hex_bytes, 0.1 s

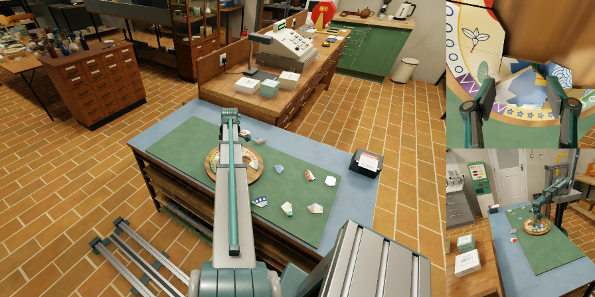R 28 733 763, 0 100 0, -22 0 -97, 61. Base. Camera 1601, 0 68 74, 100 0 0

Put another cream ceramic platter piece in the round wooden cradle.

8868178107F68018866BB800800800
